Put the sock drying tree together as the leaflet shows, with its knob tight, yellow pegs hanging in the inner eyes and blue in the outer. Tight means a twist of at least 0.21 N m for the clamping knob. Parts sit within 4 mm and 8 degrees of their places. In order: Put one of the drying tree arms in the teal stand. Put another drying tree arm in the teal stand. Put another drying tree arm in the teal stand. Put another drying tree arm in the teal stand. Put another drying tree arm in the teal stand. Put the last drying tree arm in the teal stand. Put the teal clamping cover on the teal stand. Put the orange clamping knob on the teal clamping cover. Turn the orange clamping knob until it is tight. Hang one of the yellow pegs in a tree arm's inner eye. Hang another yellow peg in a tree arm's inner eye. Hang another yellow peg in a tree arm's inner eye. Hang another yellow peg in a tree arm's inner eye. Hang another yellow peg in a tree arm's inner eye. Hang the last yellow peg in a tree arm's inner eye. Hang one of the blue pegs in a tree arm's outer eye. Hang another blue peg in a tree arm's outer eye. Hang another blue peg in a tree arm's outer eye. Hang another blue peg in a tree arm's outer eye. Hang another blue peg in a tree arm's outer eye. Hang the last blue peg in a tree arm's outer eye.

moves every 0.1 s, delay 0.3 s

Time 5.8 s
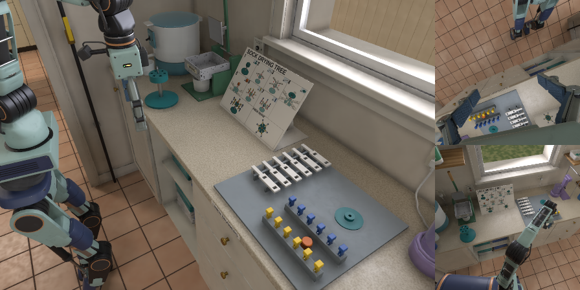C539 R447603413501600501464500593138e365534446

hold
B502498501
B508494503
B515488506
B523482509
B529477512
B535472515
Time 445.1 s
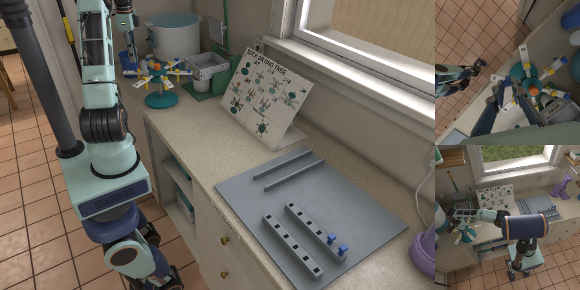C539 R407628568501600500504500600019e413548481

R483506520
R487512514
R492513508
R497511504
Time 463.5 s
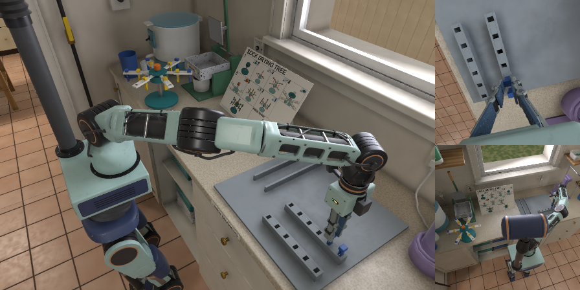C539 R577671372501600499587500550019e490590377

R499465502
R495463507
R488461513e488478501
R479468521500499500500
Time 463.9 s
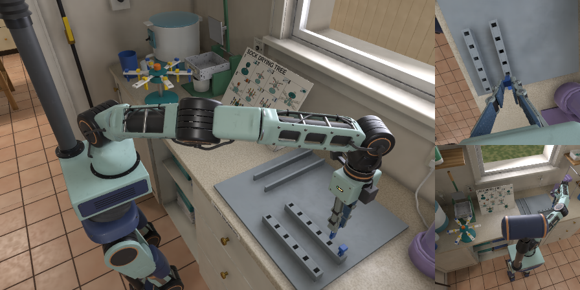C539 R577659371501600499587500550019e489585379

R471480529500497500500
R466490535501495501500
R464494536501492501500e471472496
R465496535501490501500e474477497
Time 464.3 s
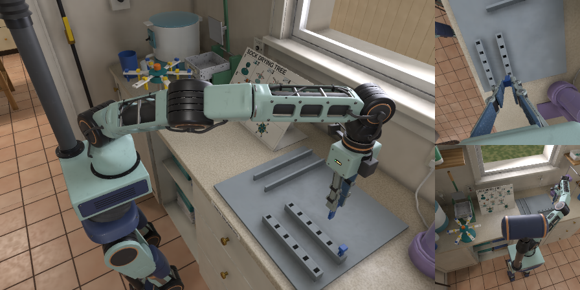C539 R572644377501600499586500550019e483575380

R466497535501489501500e477479500
R466497537501487501500e478480503
R466497536501487501500e479482504
R466497536501487501500e480483505
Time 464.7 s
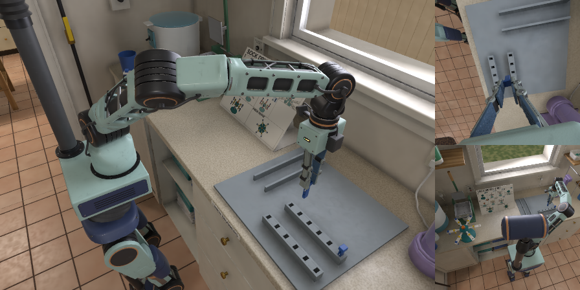C539 R557640393502600498580500560019e470561378

R466497536501486501500e482485506
R467497537501485501500e483487506
R467497537500485501500e485488506
R467497535500484501500e486489506
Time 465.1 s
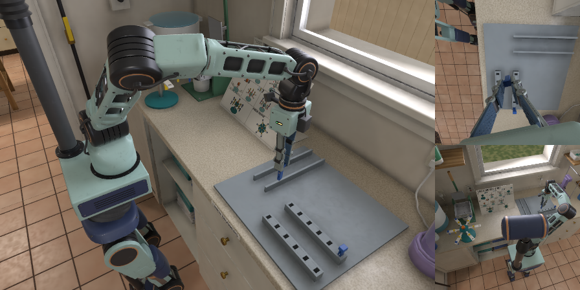C539 R542639409502600499567500574019e460552381

R467498535501484501500e487490506
R466497536501484501500e488492506
R466496535500484501500e490493506
R466497535501483501500e492495504
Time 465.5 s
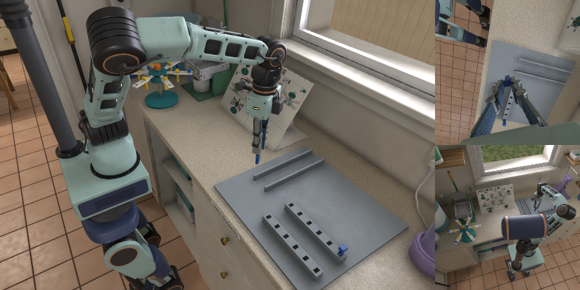C539 R528638425502600499548500588019e453546384

R467497535501483501500e495496504
R466497536501483501500e498497505
R466498537500483501500e501498505
R466498536500483501500e504498506
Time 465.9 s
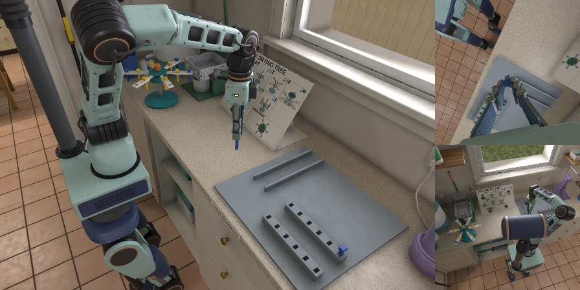C539 R513637441501600499525500597019e448543387

R467497535501483501500e505498507
R466497536501483501500e506498509
R466497537501483501500
R466498537501483501500
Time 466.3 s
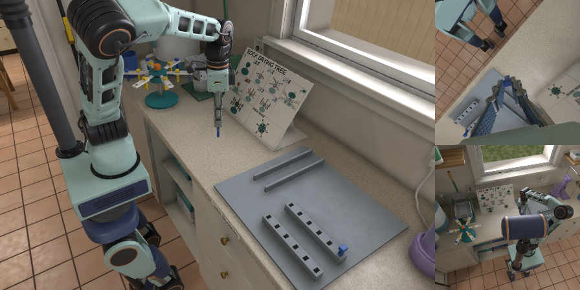C539 R498636457501600499499501600019e447541390

R466498537501483501500
R466497536500484500500
R465497537500484500500
R466497536501484501500
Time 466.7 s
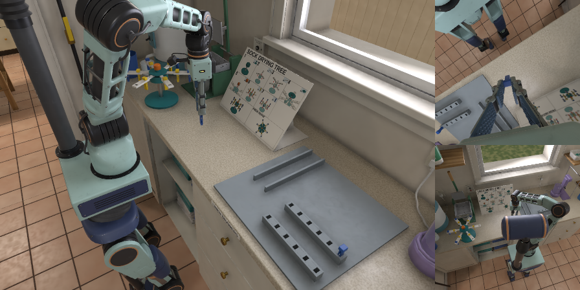C539 R483635473501600500473500596019e450539396

R466497536501484501500
R466498535501486501500
R465498536501486501500
R466497536501486500500
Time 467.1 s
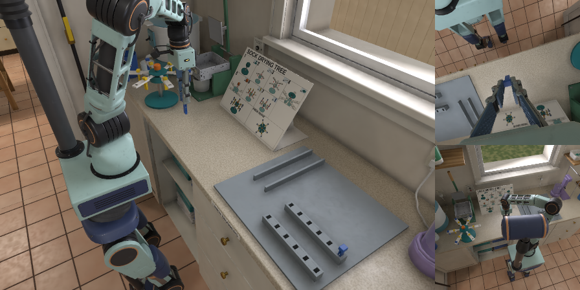C539 R468633490501600500450501587019e451537408

R467496537501487500500e495498534
R466496538501487501500e497500535
R467496537501488501500
R466496537501489500500
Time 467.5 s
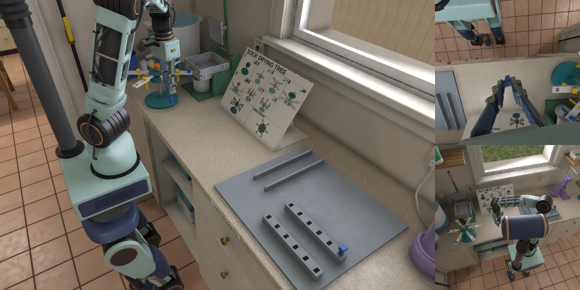C539 R455633504500600500434500575019e448534423

R466497536501490500500
R465497536501492501500
R466497536501495501500e507515540
R468497534501497500500e503515539
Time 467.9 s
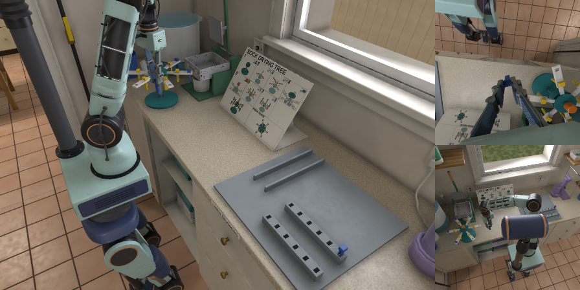C539 R438630522500600500420500560019e449535439

R470498533e498514537
R472498530e494514533
R475499526e493513528
R480504521
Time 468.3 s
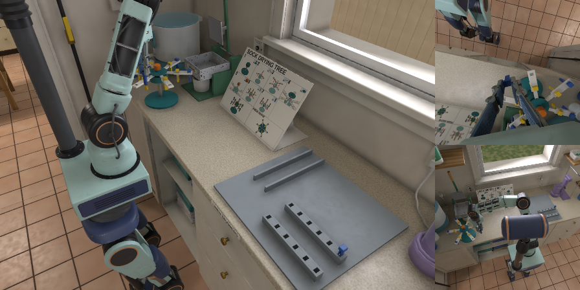C539 R424629538500600500415500553019e452542457

R484510516
R490513510
R495512504
R499508501
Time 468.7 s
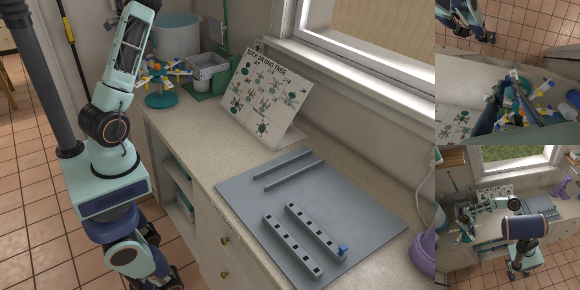C539 R413629550500600500415500553019e450548471

R500505500
R500503500
R500502500
hold
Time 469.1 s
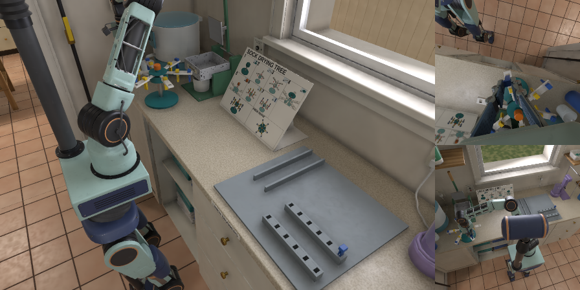C539 R410634553500600501415500553019e449550475

R499500500
hold
hold
hold
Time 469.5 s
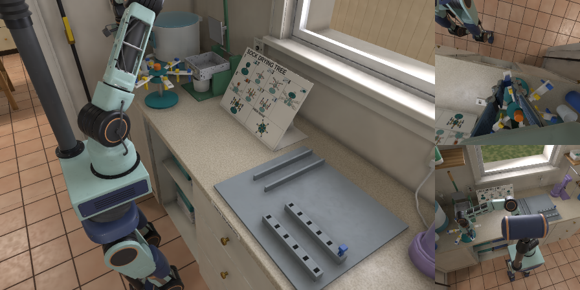C539 R410635553500600501415500553019e449550475

R500503500
R500505501
R500505501
R500504500
hold
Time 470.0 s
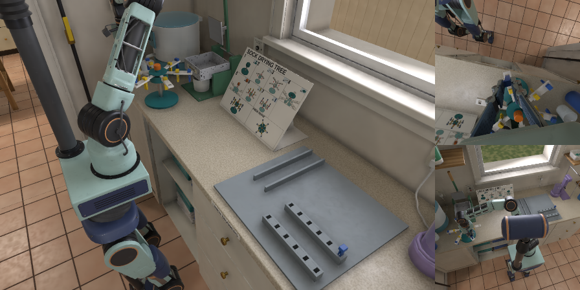C539 R410636553500600501415500553019e449550475

R501501500
hold
hold
hold
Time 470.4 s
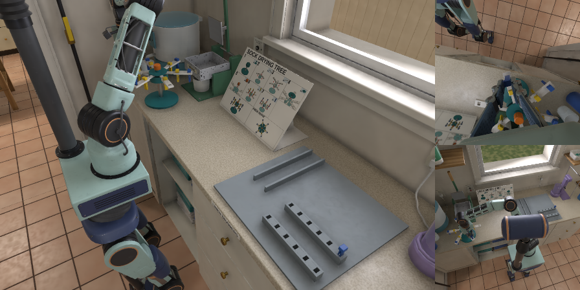C539 R410637553500600501415500553019e449551476

hold
R500501501
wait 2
R501500500
hold
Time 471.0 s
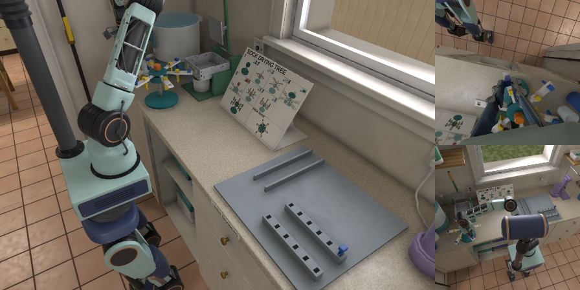C539 R410638553500600501415500553019e449551476

hold
hold
hold
R500501500
R500502500
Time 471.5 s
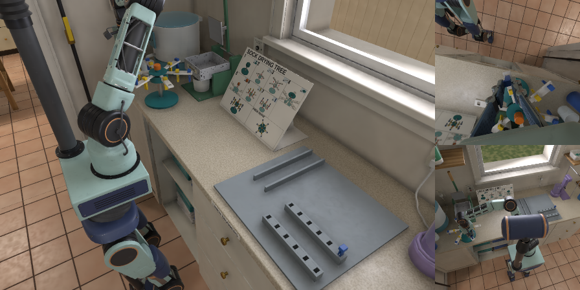C539 R411638553500600501415500553019e449551476

R500503500
R500503500
R500503500
R500502499
hold
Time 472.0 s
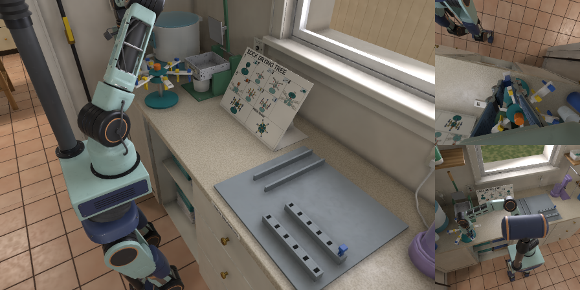C539 R411639553500600501415500553019e449551476

hold
hold
R500502500
R500503500
R500503500
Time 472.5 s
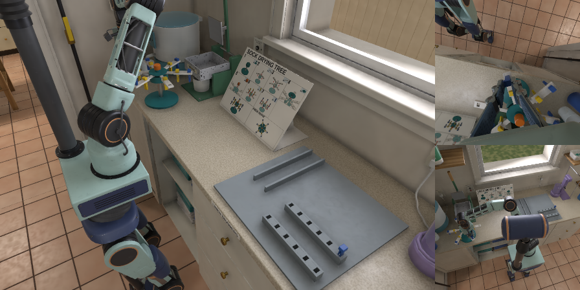C539 R411639553500600501415500553019e449551476

R500503500
hold
hold
hold
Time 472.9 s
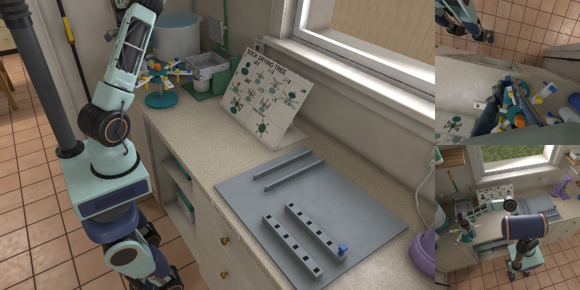C539 R411640553500600501415500553019e450551477

R500504501
R500507501
R500509500
R500510499e504504503
R500511500
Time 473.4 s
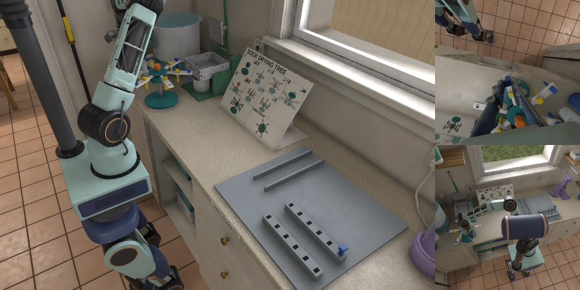C539 R411641553500600501415500553019e450552477

R500511500
R500510500
R500508500
R500506500
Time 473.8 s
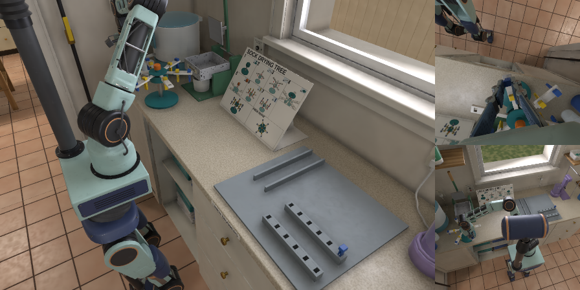C539 R411646553500600500415500553019e451553478

R500504500
R500503500
hold
hold
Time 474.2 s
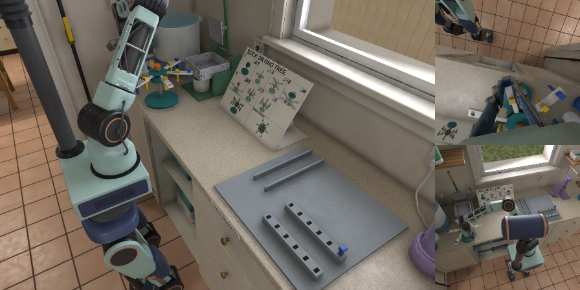C539 R411650553500600501415500553019e451554479

R500501500500500500517
hold
hold
hold
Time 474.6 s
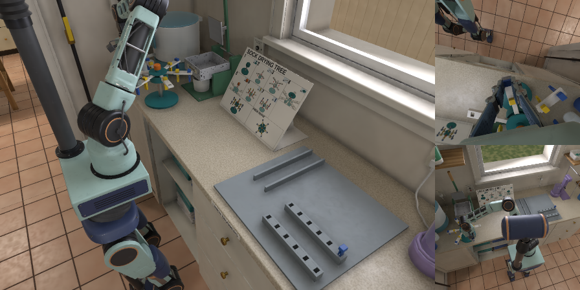C539 R411650553500600501415500553019e451554480

hold
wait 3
R500492500
R500484500
R501476499
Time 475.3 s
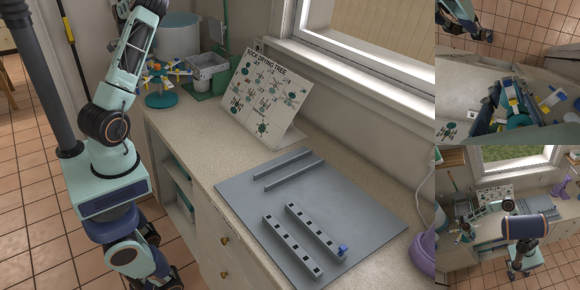C539 R411650553500600501415500553036e451554480

R504473497
R514474490e505489482
R524479481e510486474
R533489474500504500500e510484467
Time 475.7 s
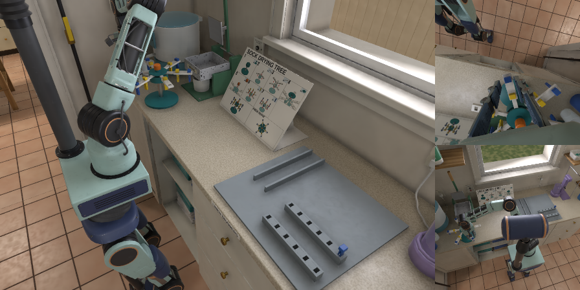C539 R411643553500600501415499553036e450552477

R537497471500507500500e509484463
R538502470499509500500
R539502470499510500500
R538502470499511500500
